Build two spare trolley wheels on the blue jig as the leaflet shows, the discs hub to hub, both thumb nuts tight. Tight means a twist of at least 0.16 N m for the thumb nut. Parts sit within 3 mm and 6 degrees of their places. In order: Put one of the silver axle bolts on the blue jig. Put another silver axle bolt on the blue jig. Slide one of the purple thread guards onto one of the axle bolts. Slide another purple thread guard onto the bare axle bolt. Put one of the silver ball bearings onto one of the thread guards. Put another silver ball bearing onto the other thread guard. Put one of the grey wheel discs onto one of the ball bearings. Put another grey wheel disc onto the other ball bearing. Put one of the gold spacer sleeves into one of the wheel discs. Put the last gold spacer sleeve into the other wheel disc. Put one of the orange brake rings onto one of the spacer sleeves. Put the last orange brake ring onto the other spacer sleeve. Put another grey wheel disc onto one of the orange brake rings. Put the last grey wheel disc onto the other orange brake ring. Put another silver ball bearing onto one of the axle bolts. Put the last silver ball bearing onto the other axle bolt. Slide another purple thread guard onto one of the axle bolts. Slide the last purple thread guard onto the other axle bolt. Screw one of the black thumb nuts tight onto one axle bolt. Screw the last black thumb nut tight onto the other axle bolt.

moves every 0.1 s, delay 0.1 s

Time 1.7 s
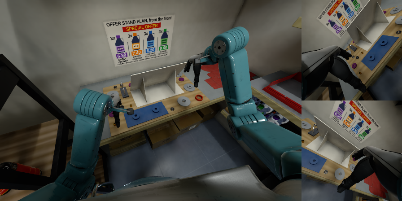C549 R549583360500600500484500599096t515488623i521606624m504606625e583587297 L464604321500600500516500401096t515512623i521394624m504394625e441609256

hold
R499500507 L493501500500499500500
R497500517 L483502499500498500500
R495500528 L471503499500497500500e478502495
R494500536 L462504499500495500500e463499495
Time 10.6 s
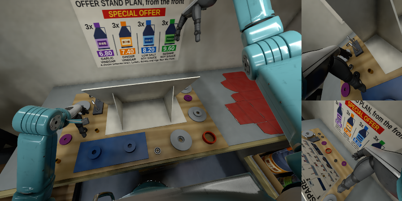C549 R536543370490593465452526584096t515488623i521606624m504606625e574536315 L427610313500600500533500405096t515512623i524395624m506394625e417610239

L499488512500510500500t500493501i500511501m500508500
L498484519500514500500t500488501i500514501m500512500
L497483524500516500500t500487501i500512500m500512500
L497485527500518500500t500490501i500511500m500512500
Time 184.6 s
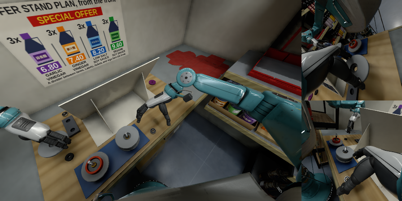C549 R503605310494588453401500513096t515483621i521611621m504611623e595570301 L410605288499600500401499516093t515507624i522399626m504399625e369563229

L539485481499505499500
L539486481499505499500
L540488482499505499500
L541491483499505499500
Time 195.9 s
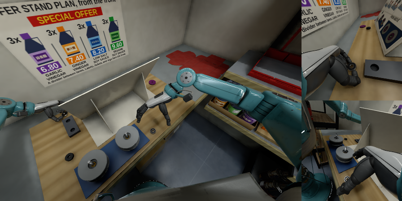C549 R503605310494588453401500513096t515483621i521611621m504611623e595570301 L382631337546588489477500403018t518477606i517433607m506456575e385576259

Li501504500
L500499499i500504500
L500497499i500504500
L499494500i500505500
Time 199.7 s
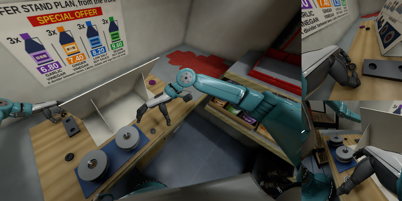C549 R503605310494588453401500513096t515483621i521611621m504611623e595570301 L382630335546588489477500403026t516481607i516425608m506456574e384576256

hold
hold
Lt500497500i500503500
Lt501495500i501505500
hold
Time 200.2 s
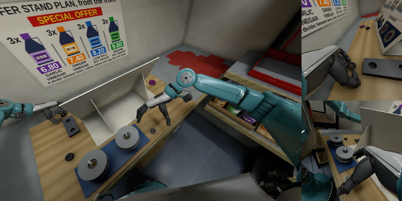C549 R503605310494588453401500513096t515483621i521611621m504611623e595570301 L382631335546588489477500403025t516481606i516426608m506456574e384577256

Lt500496500i500505500
Li500505500
Li500505500
Lt500496500i501505500
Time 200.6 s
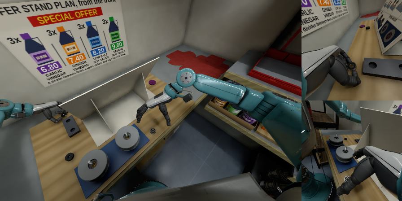C549 R503605310494588453401500513096t515483621i521611621m504611623e595570301 L382631335546588489477500403019t517478606i517432608m506456574e384577256

Li501505500
L500500500t500495500i501505500
L501499500t499498499i500501499
L501496500t499497499i500503498m500500497
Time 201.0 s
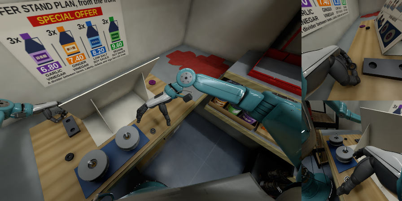C549 R503605310494588453401500513096t515483621i521611621m504611623e595570301 L382631335546588489477500403015t517476607i518436608m506456574e384577256

L500493500i500502498
L499490500t500499499m500500497
L500489500m500500497
L500487500m500500497
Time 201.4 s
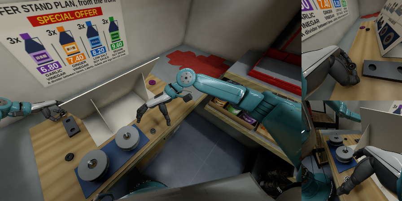C549 R503605310494588453401500513096t515483621i521611621m504611623e595570301 L382628335546588489477500403015t517475606i517435608m506456571e383576255

L500488500m500500497
L500492500
hold
hold
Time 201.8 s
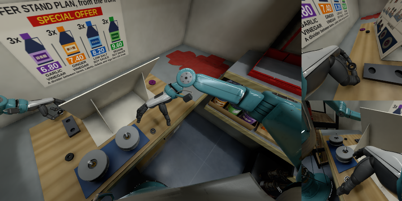C549 R503605310494588453401500513096t515483621i521611621m504611623e595570301 L382624335546588489477500403015t517475606i517435608m506456568e382575254

hold
L503498492500503500500
L506496483500507500500
L510492473500512500500
L514490465500515500500t500499500m500500499
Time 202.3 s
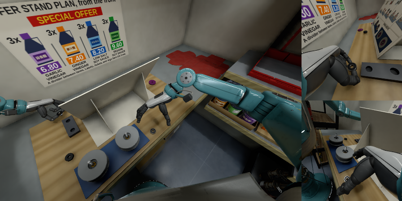C549 R503605310494588453401500513096t515483621i521611621m504611623e595570301 L383623332545588487472500404015t517475606i517435608m506456568e380575251

L517488463500517499500t500498499i500504498m500500498e487494473
L518487463500518499500i501504498m500500497
L520486464500518499500t500497499i501505498
L522485465500517499500t500497499i501506498m500499498
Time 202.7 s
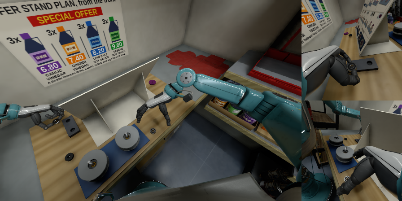C549 R503605310494588453401500513096t515483621i521611621m504611623e595570301 L389618316541588477451500413015t517475606i517435608m506456566e375573240

L524484467499517499500t500496499m500499498
L526483469499517499500
L528483470499517499500t500497498
L529483471499518499500
